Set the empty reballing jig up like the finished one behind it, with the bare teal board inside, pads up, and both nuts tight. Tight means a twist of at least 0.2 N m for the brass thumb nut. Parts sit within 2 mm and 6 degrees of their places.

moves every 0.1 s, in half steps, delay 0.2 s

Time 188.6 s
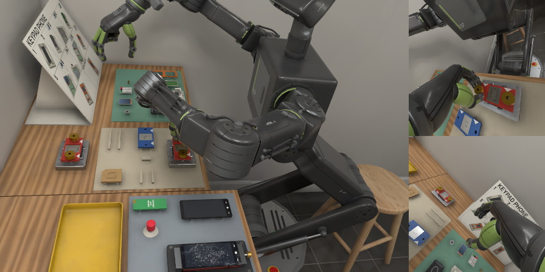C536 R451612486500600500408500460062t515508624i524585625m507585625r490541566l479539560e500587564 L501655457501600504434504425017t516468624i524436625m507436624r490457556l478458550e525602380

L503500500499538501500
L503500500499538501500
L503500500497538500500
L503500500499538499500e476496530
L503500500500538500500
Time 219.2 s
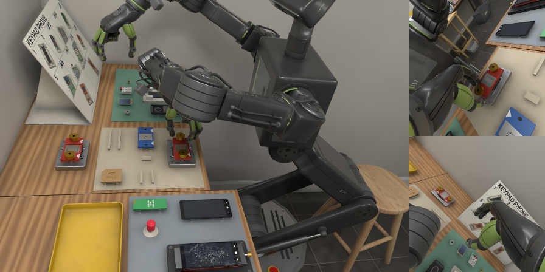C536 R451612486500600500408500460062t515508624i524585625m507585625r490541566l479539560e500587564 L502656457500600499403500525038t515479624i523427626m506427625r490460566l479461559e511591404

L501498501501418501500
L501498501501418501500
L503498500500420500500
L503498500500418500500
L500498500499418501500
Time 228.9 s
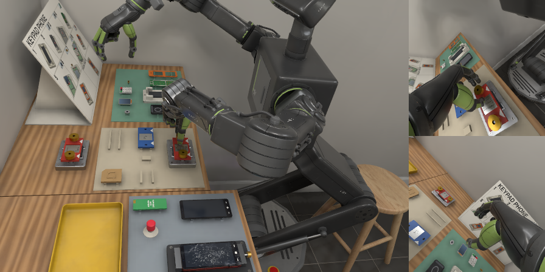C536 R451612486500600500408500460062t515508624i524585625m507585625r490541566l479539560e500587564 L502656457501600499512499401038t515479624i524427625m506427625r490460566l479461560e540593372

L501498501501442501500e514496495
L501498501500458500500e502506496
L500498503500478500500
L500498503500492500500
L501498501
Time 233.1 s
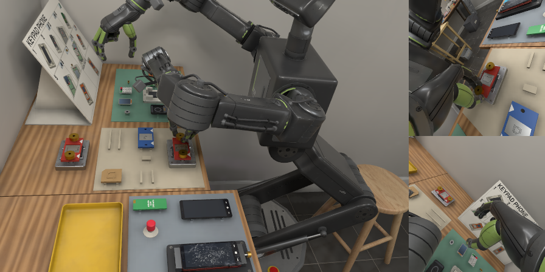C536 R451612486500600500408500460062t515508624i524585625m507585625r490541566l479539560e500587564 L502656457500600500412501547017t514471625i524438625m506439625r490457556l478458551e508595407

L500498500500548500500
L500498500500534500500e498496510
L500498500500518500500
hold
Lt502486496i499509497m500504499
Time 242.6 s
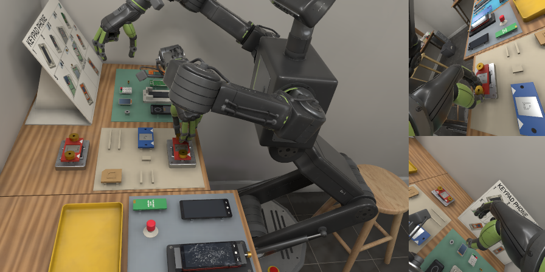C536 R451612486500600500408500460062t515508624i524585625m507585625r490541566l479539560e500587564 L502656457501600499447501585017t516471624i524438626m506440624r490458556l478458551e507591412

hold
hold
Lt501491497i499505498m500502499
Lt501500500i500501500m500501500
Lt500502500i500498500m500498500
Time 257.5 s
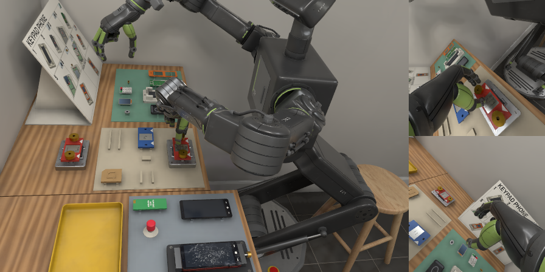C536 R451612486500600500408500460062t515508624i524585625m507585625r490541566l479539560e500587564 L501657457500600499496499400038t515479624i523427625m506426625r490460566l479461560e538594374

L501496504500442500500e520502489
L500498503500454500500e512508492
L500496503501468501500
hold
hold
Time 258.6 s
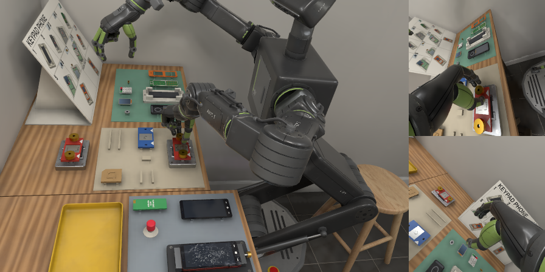C536 R451612486500600500408500460062t515508624i524585625m507585625r490541566l479539560e500587564 L501656457500600500551500414030t515475624i523431626m507430625r490460566l479461560e546594369

Lt500496500i500505500m500505500
Lt500496500i500506500m500505500
Lt500498500i500501500m500505500
L501498501500504500500t500501500m500506500
L501500501499510499500t501490497i499507498m500504498r500500499l500500499
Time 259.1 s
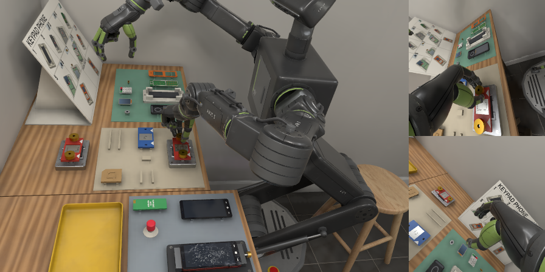C536 R451612486500600500408500460062t515508624i524585625m507585625r490541566l479539560e500587564 L501656457500600500551500414020t515471625i524436626m506437626r490460566l479461560e546594369

L503500500499520499500t501482494i499511496m499506496r500500497l501500497
L503500500499532501500t502479493i498512496m499507495
L503498500500538500500t501482494r500500497
L503498500500540500500t501482494i498512496m500507497r500500497l501500497
L504498502500536500500t501481494i498514496m500508497
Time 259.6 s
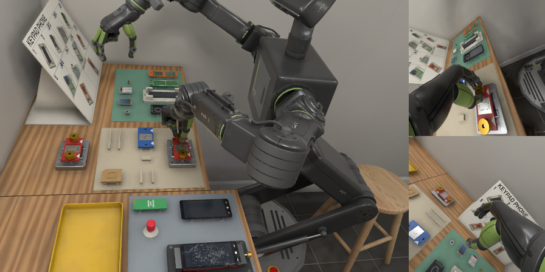C536 R451612486500600500408500460062t515508624i524585625m507585625r490541566l479539560e500587564 L501656457500600499534500406017t516469624i524436626m506439625r490460563l479461557e544596369

L503496503500526500500t501478492i498515495m500509496r500500497
L503496503500516500500t501476492i497516495m500510496r500500497l500500498
hold
Lt500476491r500499497l500499498
hold
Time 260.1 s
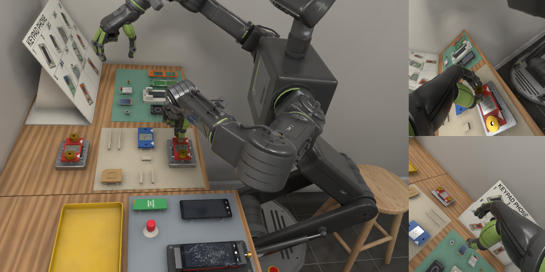C536 R451612486500600500408500460062t515508624i524585625m507585625r490541566l479539560e500587564 L501656457500600500511500401016t516469624i524437626m506439625r490460559l479461554e541599370

hold
L503498500500510500500r499499499l500499499
L503498500500520500500
L503498500500534500500
L504498502499542501500t499477491r500499499l500499499e471502516
L503498503497536500500
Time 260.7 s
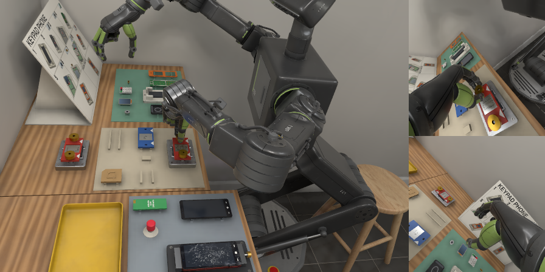C536 R451612486500600500408500460062t515508624i524585625m507585625r490541566l479539560e500587564 L501656457500600500506500400016t516468624i524436626m505439625r490459557l479460552e540600370

L503498503499526499500
L504498502500514500500
L503498500500506500500
hold
hold
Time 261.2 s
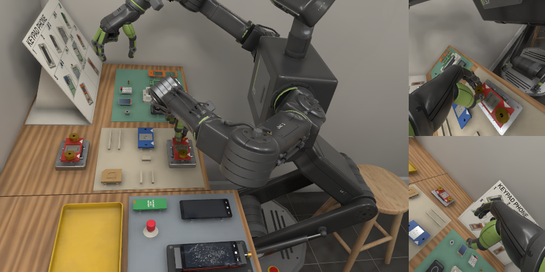C536 R451612486500600500408500460062t515508624i524585625m507585625r490541566l479539560e500586564 L501656457500600500477500403016t517469624i523437626m505439625r490458556l478458551e534601373

L503498500500506500500t498473489i498518493m500512494r500499500
L504498502500512500500t499468486i497521492m500514493
L504498502499520501500t499467485
L503498500499526501500m500514493
L503498500500530500500
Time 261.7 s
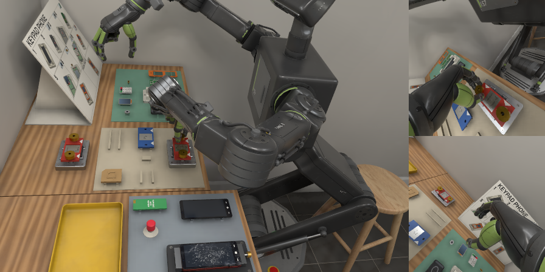C536 R451612486500600500408500460062t515508624i524585625m507585625r490541566l479539560e500586564 L501656457500600500472500404015t516469624i524437626m505440625r490457556l478458551e533601374

L503498500499532499500e477498519
L503498500499532499500
L504498502500528500500
L504498502500516500500
Lt496468485
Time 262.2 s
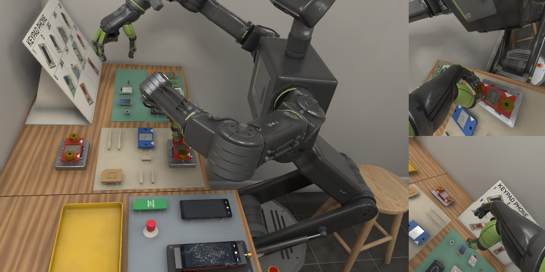C536 R451612486500600500408500460062t515508624i524585625m507585625r490541566l479539560e500587564 L501656457500600500447500415015t517468624i523437626m505440624r490457556l478458551e528602378

hold
L504498499499502501500
hold
hold
L503498500500506500500t495466484i497522491m501514493
L503498500500514500500t495466483
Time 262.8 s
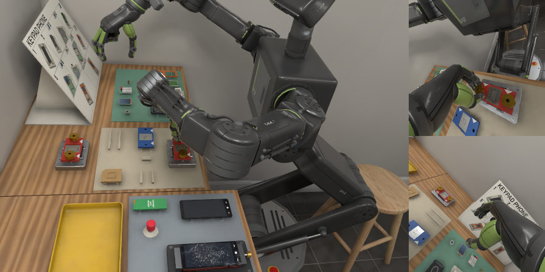C536 R451612486500600500408500460062t515508624i524585625m507585625r490541566l479539560e500587564 L501656457500600500442500419015t518468624i523437626m504440624r490457556l478458551e526602379

L504498502499520499500i497523491
L506498500497522500500t494465483
L506498500499522501500e487494515
L506498500500520500500
L504498499500512500500
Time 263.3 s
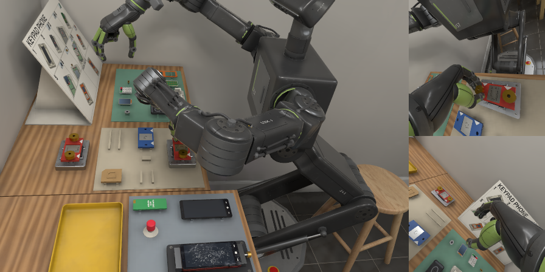C536 R451612486500600500408500460062t515508624i524585625m507585625r490541566l479539560e500587564 L501656457500600500431500428015t518468624i523437626m505440624r490457556l478458551e524602381

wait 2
Lt495481493i499512496m500507497
Lt499500500i500501500m500501500
Lt500502500i500498500m500498500
Lt500504500i499496500m500496500
Lt498509499i500490499m501488500r500501502l500501501
Lt497511500i500489499m501486500r500502504l500502505
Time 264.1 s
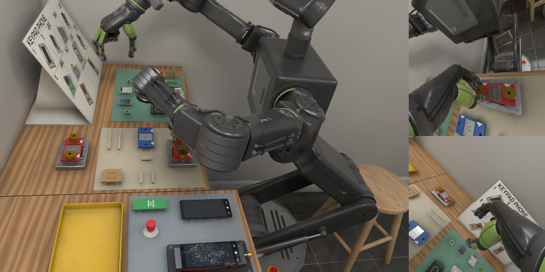C536 R451612486500600500408500460062t515508624i524585625m507585625r490541566l479539560e501587564 L501656458500600500426500433019t519471624i524435626m504439625r490457556l478458551e522602383

Lt497508500i500493499m502489500r500501503l500501504
Lt498503500i500498500m501496500r500501506l501502504
Li500501500m501501500l501501504
Lr500501505l501501504
Lr500500502
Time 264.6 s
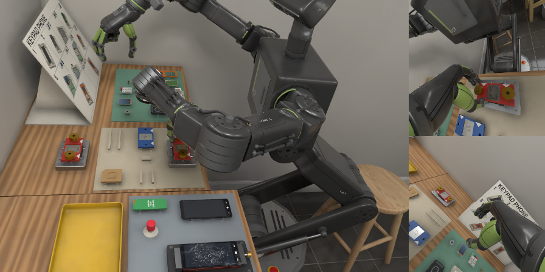C536 R451612486500600500408500460062t515508624i524585625m507585625r490541566l479539560e500587564 L502656457500600500426500433041t515481624i523425625m506425625r490459562l479461555e522602383

Lr500500502
Ll500500501
L503494503
L503488503
L503480500500498500500
L501476499500494500500
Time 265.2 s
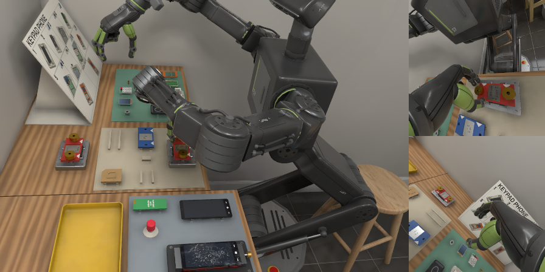C536 R451612486500600500408500460062t515508624i524585625m507585625r490541566l479539560e500587564 L502656457500600500426500433039t515481624i524426625m507427625r490459566l479461559e522602383

L503476489500486500500
L506480478500476500500
L508486471500468500500
L507494469499466501500e546498465
L507498469499466501500
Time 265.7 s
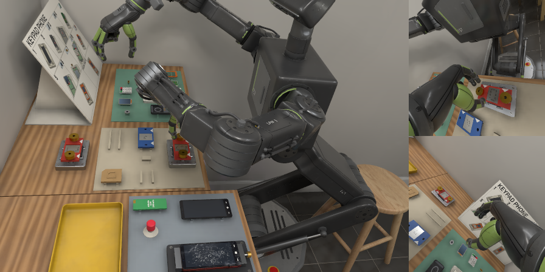C536 R451612486500600500408500460062t515508624i524585625m507585625r490541566l479539560e500587564 L502651455500600500433500425039t515481624i524426625m507427625r490459566l479461559e527600379

L506498472500466500500
L506498472500466500500
L505498470500468500500
L507500469500468500500
L508506468500466500500
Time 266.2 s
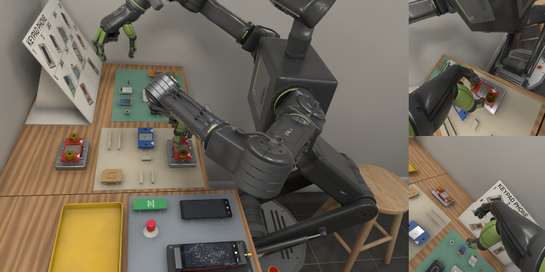C536 R451612486500600500408500460062t515508624i524585625m507585625r490541566l479539560e500587564 L504650445500600500464500407039t515481624i524426625m507427625r490459566l479461559e540602370

L508512476500472500500
L505516487500482500500e524506491
L502518496499492501500
L500518500
L501514501499500499500
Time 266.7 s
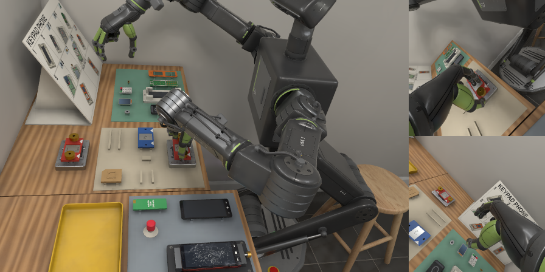C536 R451612486500600500408500460062t515508624i524585625m507585625r490541566l479539560e500587564 L505654438500600500487500401039t515481624i524426625m507427625r490459566l479461559e551606364

hold
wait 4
L503496503
hold
hold
hold
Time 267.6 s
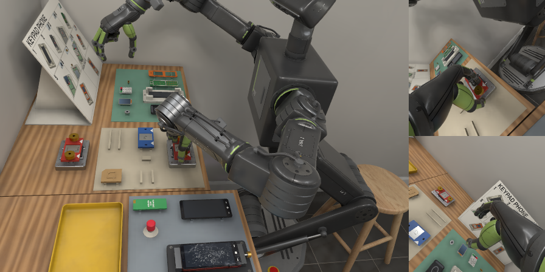C536 R451612486500600500408500460062t515508624i524585625m507585625r490541566l479539560e500587564 L505656438501600499488499401039t515481624i524426625m507427625r490459566l479461559e552607363

Lt500496500i500504500m500504500
hold
L500498503i500504500m500504500
Lt500497500i500504500m500504500
Lt500497500i500504500m500504500
Li500504500m500504500
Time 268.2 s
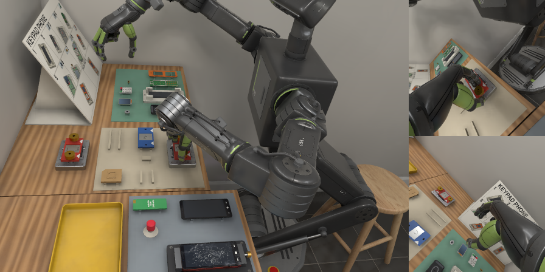C536 R451612486500600500408500460062t515508624i524585625m507585625r490541566l479539560e500587564 L505656439501600499488499401032t515477624i524430625m507431625r490459566l479461559e552607364

Lt500497500i500504500m500504500
Lt499497500i500504500m500504500
Li500504500m500504500
Lt500497500i500504500m500499500
Lt500501500i500501500m499500500
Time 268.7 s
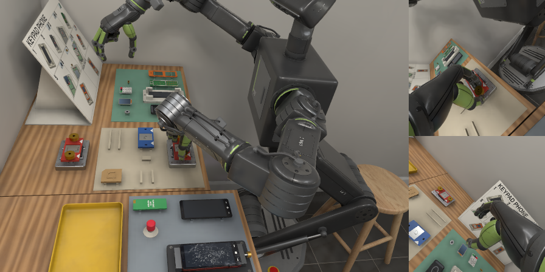C536 R451612486500600500408500460062t515508624i524585625m507585625r490541566l479539560e500587564 L505656439501600499488499401022t515473624i524436625m507436625r490459566l479461559e551607364

Lt501488497i499505498m499506497r500500499l500499499
Lt502477492i498510496m499512495r500500497l501500497
Lt502479493m500510496
L501496501500502500500t502477492i498511496m500511495r500500497l501500497
L501496501500508500500r500500497l500500497
L501496501500514500500
L501496501500520500500r500500497l500500498
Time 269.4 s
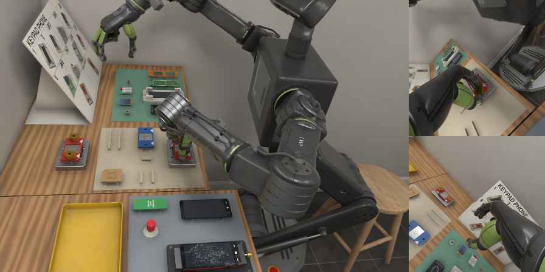C536 R451612486500600500408500460062t515508624i524585625m507585625r490541566l479539560e500587564 L505656438501600499487500401017t516470623i523438625m506438624r490459563l479461556e551607364

L501498501500522500500t501477491i499512495m499512495r500500497l500499498
L504496502500524500500t500473490i498515495m499513495
L504496502499522501500t499470488i498516494m500514494r500499498l500499498
L504496502500520500500t499469486i498517493m500515493
L506496500500516500500r499499498l500499499
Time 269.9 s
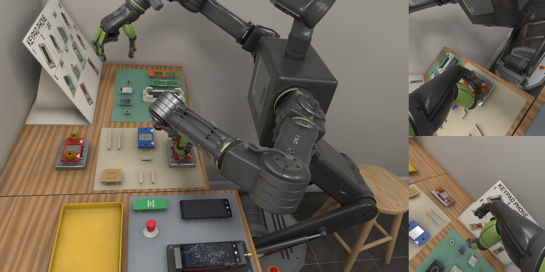C536 R451612486500600500408500460062t515508624i524585625m507585625r490541566l479539560e500587564 L505656438501600500470500405016t518469623i523438625m505439624r490460558l479460553e547606365

Lt497469486r499499499
hold
hold
Lt496470486i496516494r500499499l500499499
hold
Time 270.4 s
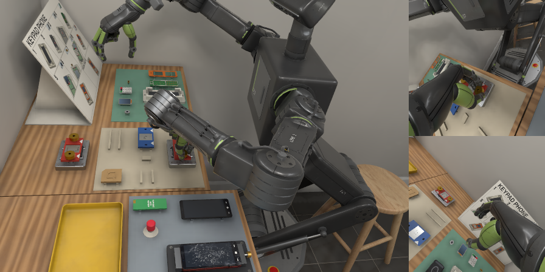C536 R451612486500600500408500460062t515508624i524585625m507585625r490541566l479539560e500587564 L505656438500600500460500408015t519469623i525439624m505439624r490458557l478459551e545606366

hold
L503496503500506500500t496468485i497517493m501515492
L503498503500514500500i497518493m501516492
L504498502500518500500
L503498500500522500500t495468485e483490511
L503498500499524499500
L503498500497522500500
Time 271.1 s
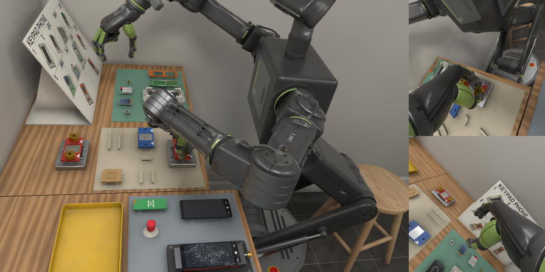C536 R451612486500600500408500460062t515508624i524585625m507585625r490541566l479539560e500587564 L505656438500600500453500412015t519469623i523439624m506439625r490457556l478458550e543606367

L504498502499514501500t493467484
L504498502500506500500
hold
hold
hold
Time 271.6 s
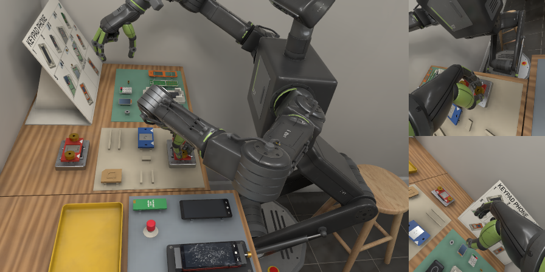C536 R451612486500600500408500460062t515508624i524585625m507585625r490541566l479539560e500587564 L505656439500600500441500420016t515469623i523438625m506439625r490457556l478458550e540604369

Lt498483494i499509497m500508497
Lt501500500i500501500m500501500
Lt500502500i500498500m500498500
Lt500503500i500496500m500496500
Lt499509500i500489500m500488500r500501502l500501501
Lt500510500m500487500r500503503l501502505
Lt500508500m500491500r500502506l500502504
Lt501502500m500497500r500501504l501502506
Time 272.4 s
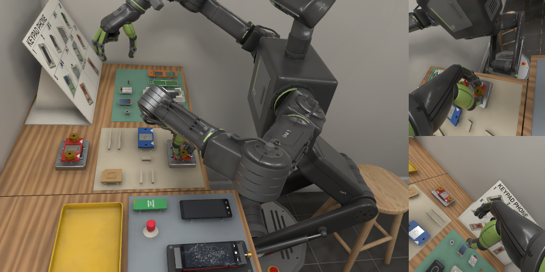C536 R451612486500600500408500460062t515508624i524585625m507585625r490541566l479539560e500587564 L505656438500600500440500420026t515474624i523434625m506434625r490458556l478458551e540604369

Lm500501500
Lr500500502l501500504
Lr500500502l500500502
Lr500500502l500500502
Lr500500502
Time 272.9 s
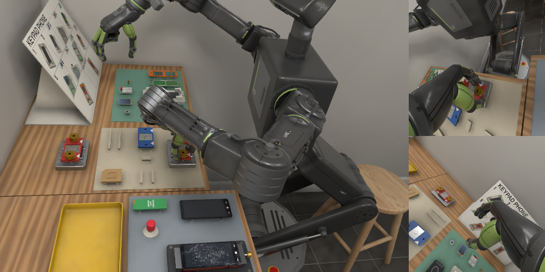C536 R451612486500600500408500460062t515508624i524585625m507585625r490541566l479539560e500587564 L505656438500600500440500420040t515481624i524426625m506426625r490460562l479461558e540604369

L501490501t500501500i500499500m500499500r500500502
L501478501r500500502
L501464501t500504500i500496500m500496500
L500452500499496501500i500496500
L499442490500488500500t500508500i500492500m500492500
L496438476500484500500
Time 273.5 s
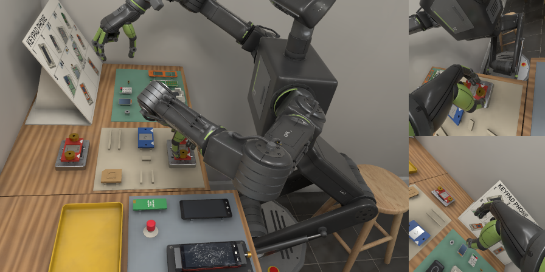C536 R451612486500600500408500460062t515508624i524585625m507585625r490541566l479539560e500587564 L505652438500600500440500420042t515482624i524425625m506424625r490460566l479461560e540603369

L495440466500482500500t500508500i500492500m500492500e529486489
L493446463500480500500
L491452462500480500500t500507500i500494500m500494500
L493454457499480499500i500496500
L490454452497480500500t500506500i500494500m500494500
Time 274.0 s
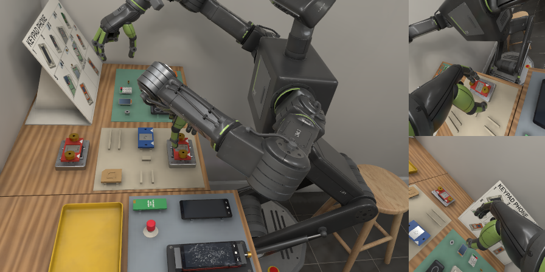C536 R451612486500600500408500460062t515508624i524585625m507585625r490541566l479539560e500587564 L504637431500600500453500412062t515492624i524414625m506414625r490460566l479461560e546600367

L489456447499480501500
L489462445500480500500t500505500i500495500m500495500
L487468446500482500500
L487476452497486500500t500503500i500497500m500497500e511494497
L491484464497490500500
